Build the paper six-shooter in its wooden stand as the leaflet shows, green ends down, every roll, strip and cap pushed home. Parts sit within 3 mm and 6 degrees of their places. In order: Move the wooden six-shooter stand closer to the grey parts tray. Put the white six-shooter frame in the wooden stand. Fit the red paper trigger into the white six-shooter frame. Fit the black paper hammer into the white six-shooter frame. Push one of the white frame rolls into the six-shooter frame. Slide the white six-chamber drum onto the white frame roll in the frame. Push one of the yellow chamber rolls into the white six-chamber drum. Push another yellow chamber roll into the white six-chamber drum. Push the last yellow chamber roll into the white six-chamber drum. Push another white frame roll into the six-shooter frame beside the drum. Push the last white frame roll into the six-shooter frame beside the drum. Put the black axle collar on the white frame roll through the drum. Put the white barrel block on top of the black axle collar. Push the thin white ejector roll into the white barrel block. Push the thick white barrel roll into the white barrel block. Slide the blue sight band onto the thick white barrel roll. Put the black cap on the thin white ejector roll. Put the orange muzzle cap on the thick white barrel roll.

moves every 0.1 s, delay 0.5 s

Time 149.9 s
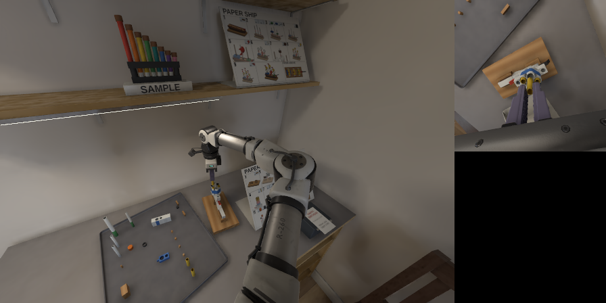C531 R478623392500600499488501599010e536558324 E500531

R499503500
hold
hold
hold
R501506500
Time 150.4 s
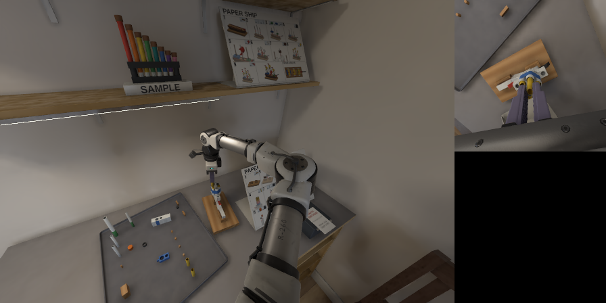C531 R478626392498600500488500599010e537560324 E500531

R501512500
R501514500
R500512500
R500507500
hold
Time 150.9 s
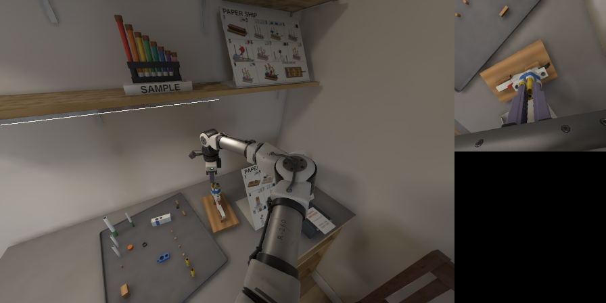C531 R477627392498600500488500599010e537561324 E500531

hold
R500500499500500500507
hold
R500500500
hold
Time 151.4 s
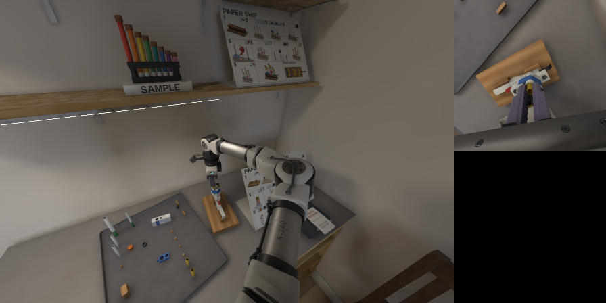C531 R478632392498600500488500599010e538564325 E500531

R500499500
R500492498e500492498
R499486494500498500500
R497490484500494500500
R493500472500489500511
R490507460500485500500e515496490
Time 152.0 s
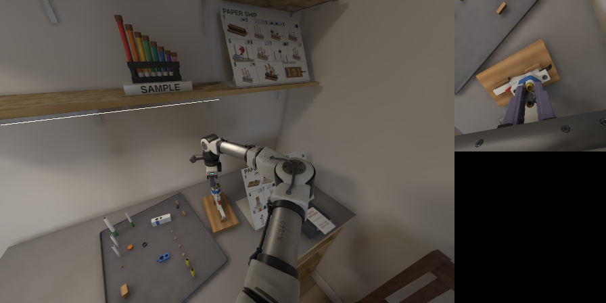C531 R478632392498600500488500599017e538564324 E500531

R487511452500482499500e515495489
R486512449500480499500e513499491
R486513449500480500500e511500492
R485513448500480500500e508500494
R485513447499480500500e505499496
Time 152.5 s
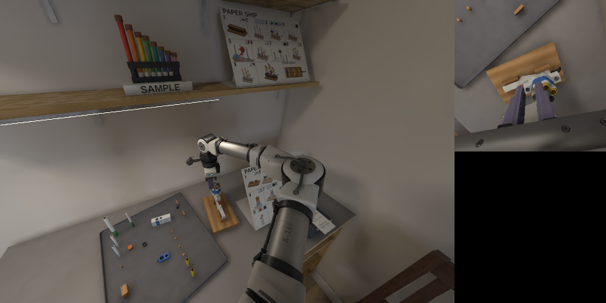C531 R475629383498600500476500597017e541561322 E500531

R485512447499480500500
R486513447499480500500
R485514448500480500500
R486515450500481500500e492503506
R489519458500485499500e489505509
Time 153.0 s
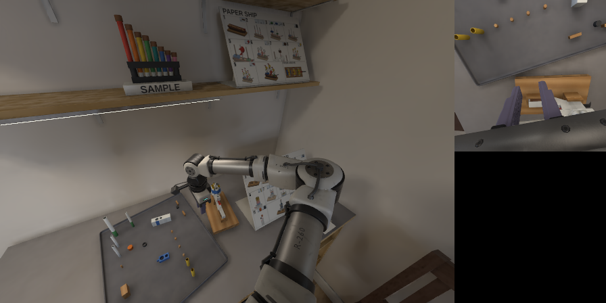C531 R467636355499600501442499582028e547559317 E500531

R491523469499489500500e489509510
R494524482499493500500e492512509
R497521492
R499512498500499500500
R500504500
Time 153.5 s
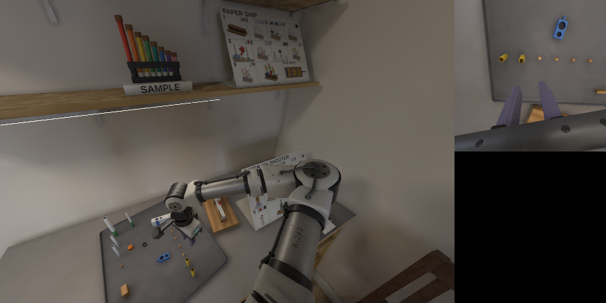C531 R460644327500600501417500556028e547561318 E500531

hold
hold
R501509502500500500492
R501518504
R501521503
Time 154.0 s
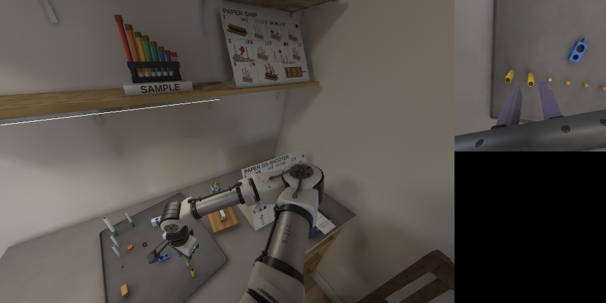C531 R457654320500600500412500548028e543566322 E500531

R500518501
R500510501
hold
R500500500
R500500500500500500494
hold
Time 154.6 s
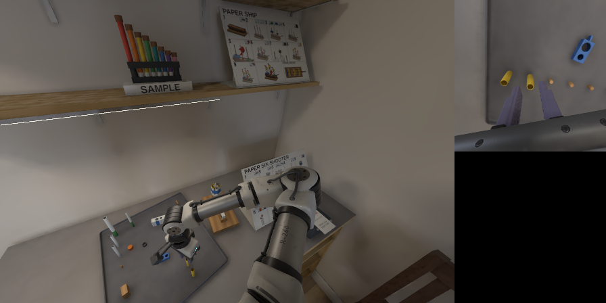C531 R458660321500600500412500548022e543570323 E500531

R500500500500500500496
hold
hold
hold
R500486499e500488498
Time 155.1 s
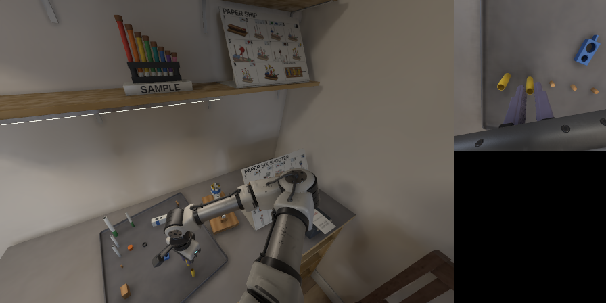C531 R458663322500600500412500548014e542572323 E500531

R500472500500500500496e502479495
R502462505500499500504
R505460513500497500500
R511466525500493500504
R515474535500490500500
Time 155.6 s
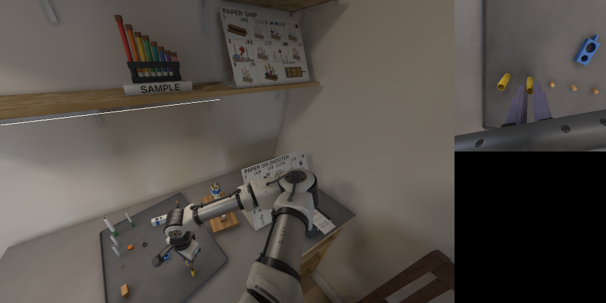C531 R458662321500600500412500548011e542572323 E500531

R517479542499489500500e512493489
R518481546500488500500e508495492
R518481546501487500500e505499495
R518481544501488500500e504498496
R518482544500488500500
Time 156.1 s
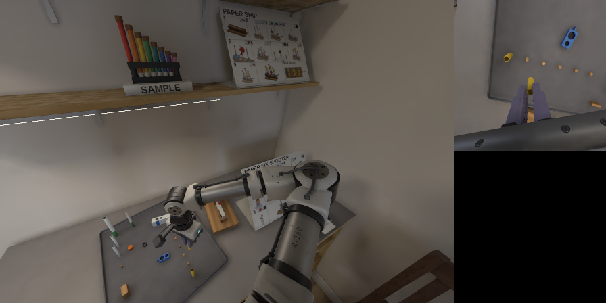C531 R461643329500600500409500541010e547561318 E500531

R518482545500488500500
R517483546501488500500
R516482547501487499500e491500507
R515483546501487499500e488498509
R514484543501489500500e487500510
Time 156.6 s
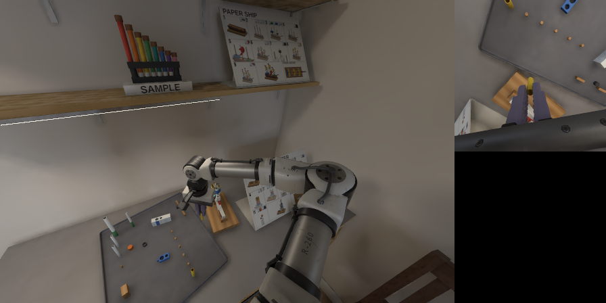C531 R471632353499600500402499520010e551559314 E500531

R512488535500491500500e489501508
R509494526500493500500
R505503515501496500500
R501510506501498500500
R500508502
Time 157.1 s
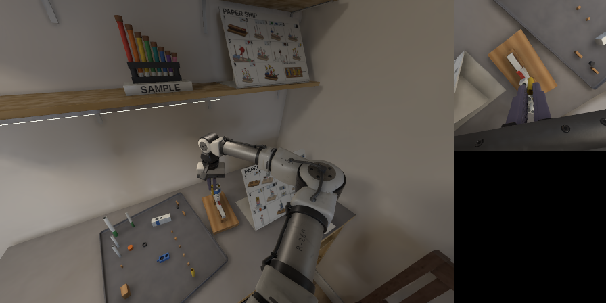C531 R480623378499600500400499497010e548561317 E500531

hold
hold
hold
R500501499500500499500
R500502498500500498500
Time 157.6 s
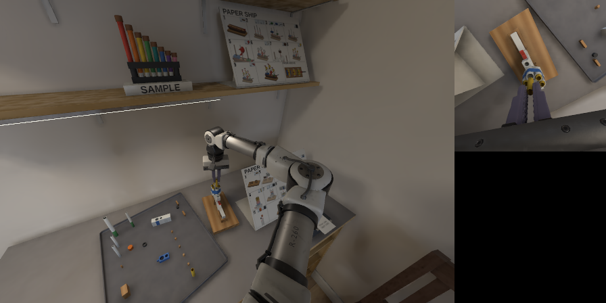C531 R483622388499600500401499488010e544563320 E500531

R500503498500500498500
R500504499
R500505500
R500505500
R500505500
R501505500
R501504500
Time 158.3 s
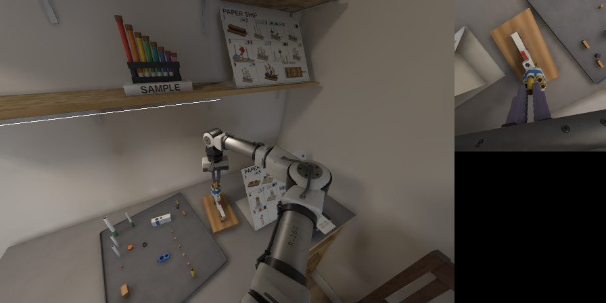C531 R483624387501600500401501488010e544563321 E500531

hold
hold
hold
R499506500
R499512500
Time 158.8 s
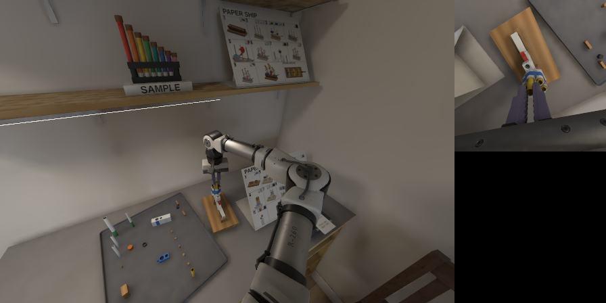C531 R483626387501600500401501488010e544564321 E500531

R499514500e499502501
R499511500e499501501
R500505499e501503500
R500502499e501503500
hold
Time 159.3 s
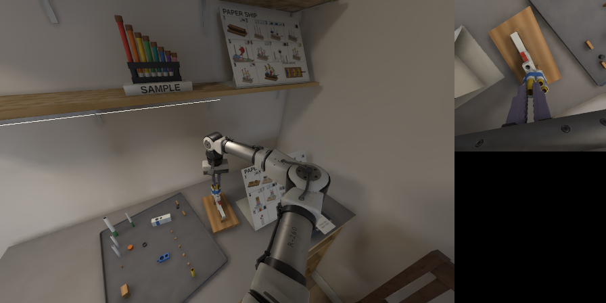C531 R483629387501600500401501488010e544565321 E500531

hold
R500500500500500499514
R500500500500500499507
R500500500500500500500
hold
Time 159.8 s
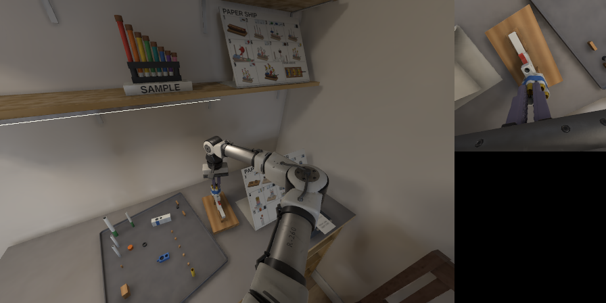C531 R483632387501600500401501488010e544567321 E500531

R500498500
R500491500500499500500
R499485498501496500500
R497490491501487500500
R495498484501478501511e510499493
R494504478502470501500e513500491
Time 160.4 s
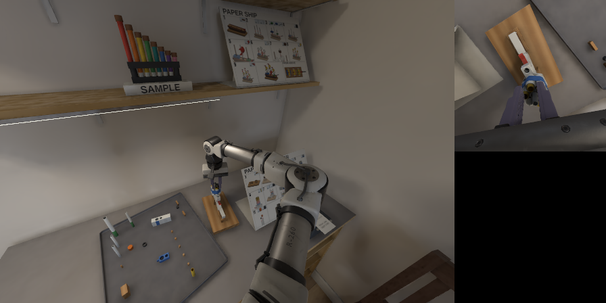C531 R483632387502600500401502488017e544567321 E500531

R493506474503465501500e516503489
R491506472502462502500e516507489
R491506471501462502500e516508489
R491507471501462503500e514509490
R490507470501462503500e514510490
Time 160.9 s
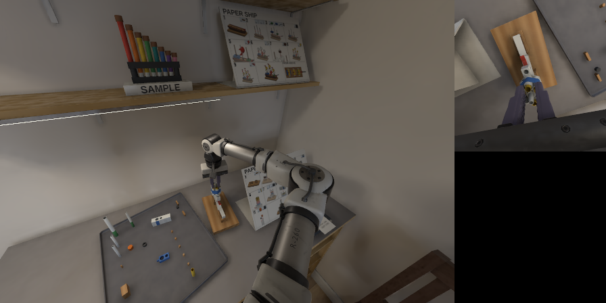C531 R482628383501600502405502469017e546565320 E500531

R491507470501462503500e511512492
R491507471500462503500e510513493
R491508470499462503500e507512495
R492508469499462503500
R492507469499462503500
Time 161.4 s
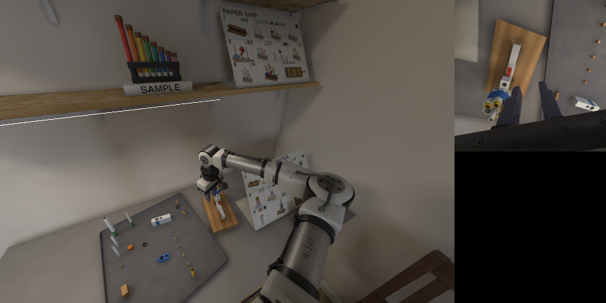C531 R477632368495600505447502415028e554568314 E500531

R492508469499462503500e503512498
R491508469498462502500e500508501
R491507469498462502500e498509503
R492507469498462502500e495509505
R493506469497462502500
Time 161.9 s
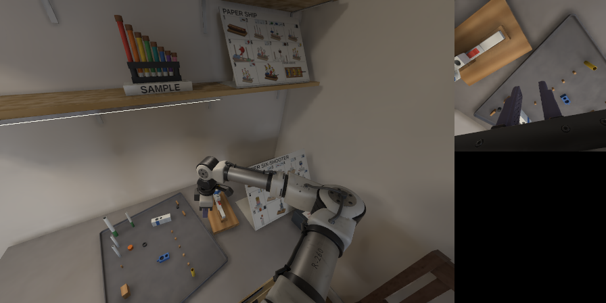C531 R472636352487599499516501401028e560575310 E500531

R494508469497462501500
R494508471497462501500
R493508471497462500500e486503513
R493508471497463500500
R495513475497468499500
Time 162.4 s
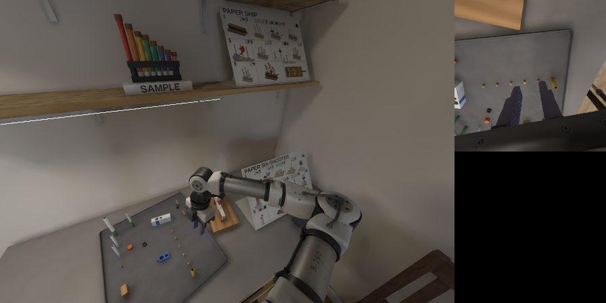C531 R468639335488598487577501436028e559580311 E500531

R497519480498475499500
R499522488499485500500
R500520495499494500500
R500512499500498500500
R500504500
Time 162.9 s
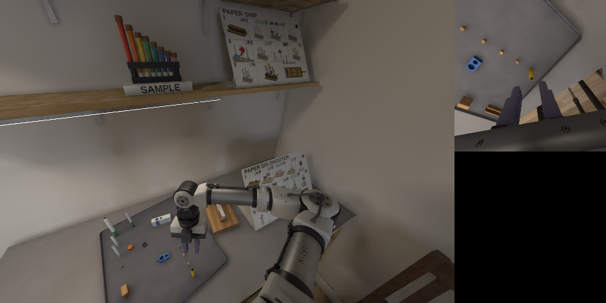C531 R464644319500597477600500502028e553584317 E500531

hold
hold
R502508499500500500492e502500499
R504517498
R504519497
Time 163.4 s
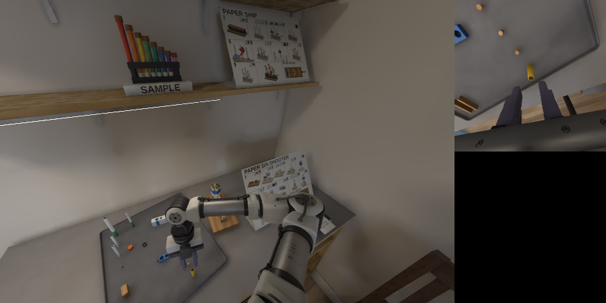C531 R463654313507597475596500528028e549590319 E500531

R502516497
R501510498
hold
hold
R500500500500500500494
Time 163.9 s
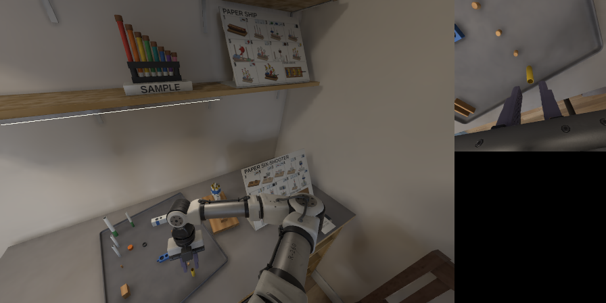C531 R464657313507597476596500528028e549591319 E500531

hold
R500500500500500500496
hold
hold
hold
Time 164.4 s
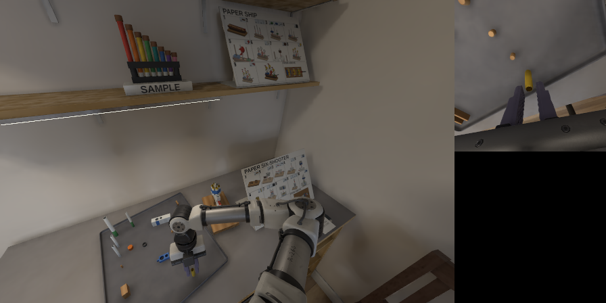C531 R465662312507597476596500528020e550593318 E500531

R500485500
R501470501500501500496
R502461505500503500500e503479499
R503459513499505500500e505476498
R505465527499509500500
R507473539499513500500
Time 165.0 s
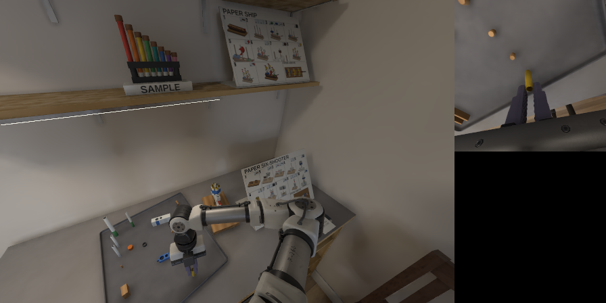C531 R465662312507597476596500528011e550593318 E500531

R509478547500515500500
R511480549500516499500
R512481549500516499500e501486499
R512481549500516500500e498486501
R511481549500516500500e494489504
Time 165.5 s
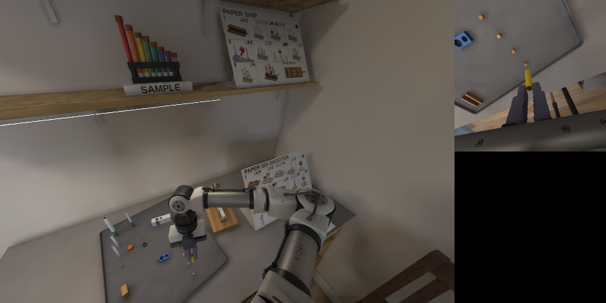C531 R466643318505597475598500520010e552583317 E500531

R511482549501517499500e493490505
R511482549501517499500e490490507
R511481549500516500500e488490508
R510480549500516500500e484489510
R510480549501516499500e481490512
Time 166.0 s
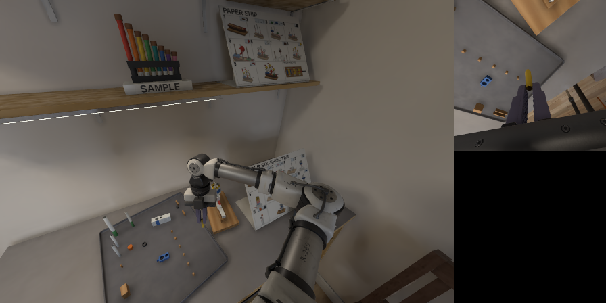C531 R472631344498597474600500491010e553577316 E500531

R510482549501516499500e479490512
R511486546501515499500e477492513
R509497536500512500500e481500511
R506509525500508500500e488504506
R504518513501505499500
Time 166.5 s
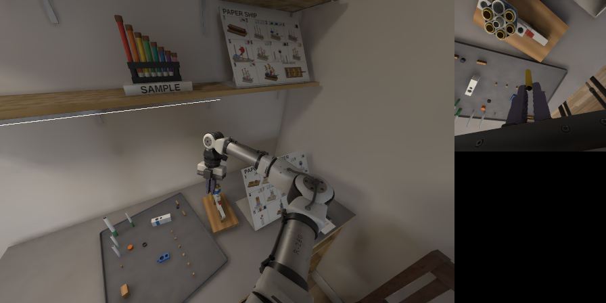C531 R478621371490596475592499461010e547572321 E500531

R502519505
R500512501
R500504500
hold
hold
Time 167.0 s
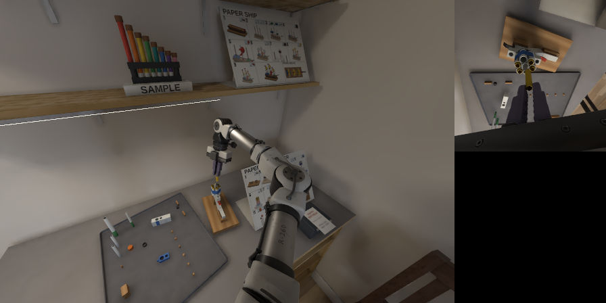C531 R483617392485596478580499440010e536570326 E500531

hold
R498502501
R497504501
R498505500
R499505500
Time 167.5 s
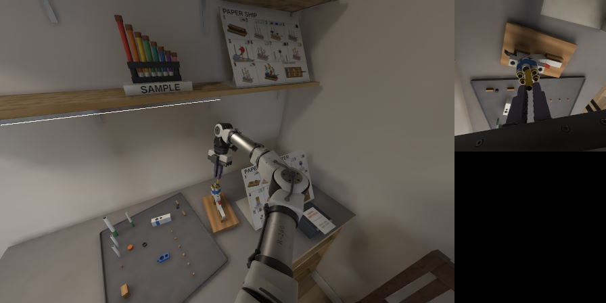C531 R484622393485597479579499438010e537573327 E500531

R500505500
R500505500
R500505501
R500504501
R500503500
hold
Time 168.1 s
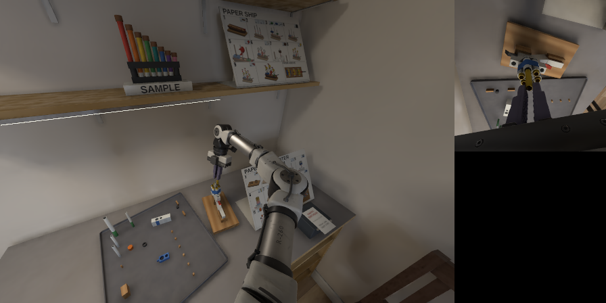C531 R483624393485597479579499438010e536574327 E500531

hold
hold
R500506501
R500512501
R500514500
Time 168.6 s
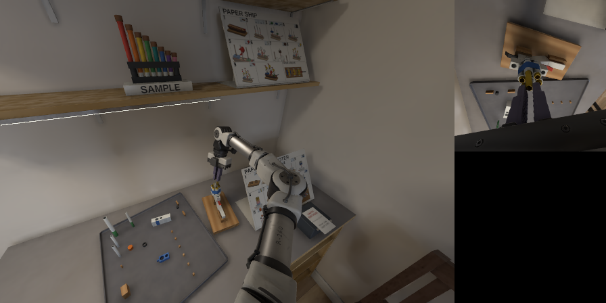C531 R483626393485597479579499438010e536575327 E500531

R501511500
R501506500
hold
hold
hold
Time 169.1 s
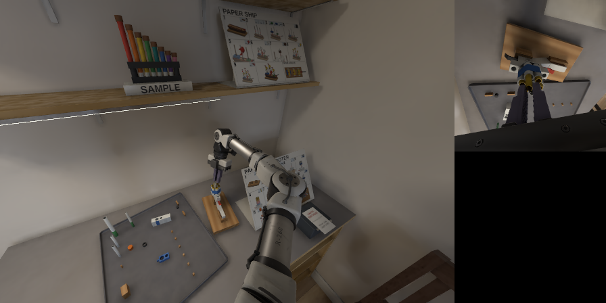C531 R483630394485597479579498438010e536577327 E500531

R500500500500500500507
hold
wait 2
R499496499e499494501
R498488498500499500500e500489499
R492485494501497500500
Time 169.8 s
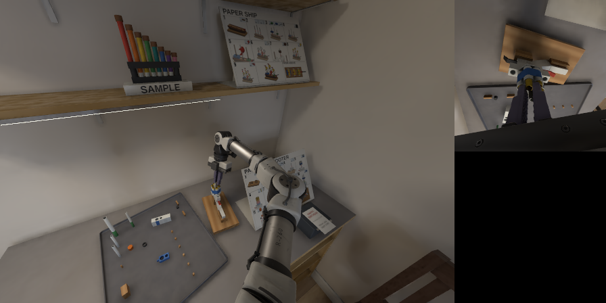C531 R483632394485597479579499438010e536579327 E500531

R482492488501493500500
R472499480502490499508
R463504474502487498500
R459505471503485498500e490498505
R458504470503484499500e489497505
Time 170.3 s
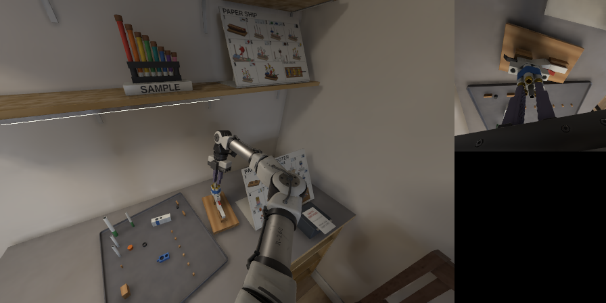C531 R483630393485597479579499439017e536576327 E500531

R458503470503484499500e486498506
R457503470503485500500e482500508
R456504470503485500500e480500508
R457504471503485500500e476500509
R457505472503484500500e472498509
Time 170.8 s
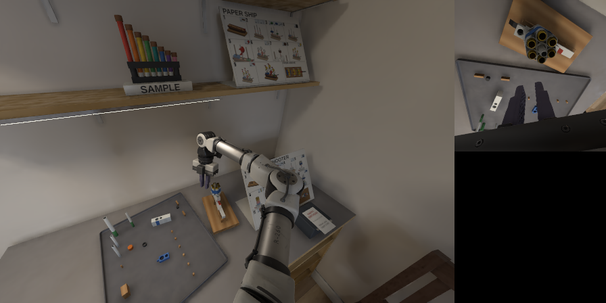C531 R469628384491598480588499453017e534575328 E500531

R456504472503484500500
R456504472503485500500
R456504472503485501500
R456505471503485501500e467499505
R457504470503484501500e464497504
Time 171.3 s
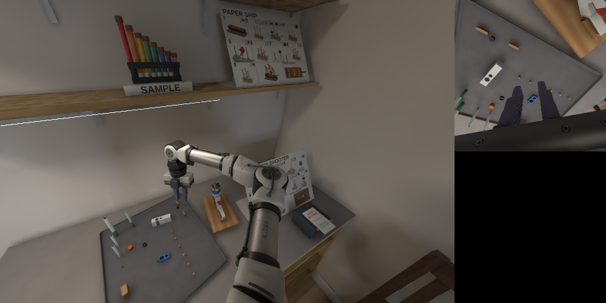C531 R443631366498599485599499484025e524575332 E500531

R457504470503484501500e462500503
R456504471503485501500e461501501
R456505472503485501500e460502499
R456504472503485502500e460502497
R461507474503486502500e464504496
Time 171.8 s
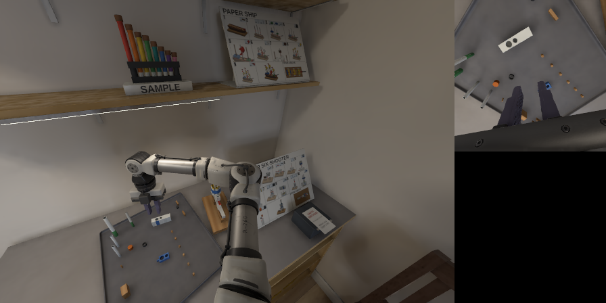C531 R419633351501600491599500513025e507574336 E500531

R469514480502489502500e472508496
R479519487501493501500e481510497
R489522494501497501500e488509498
R496517498e495506499
R499508499e499506500
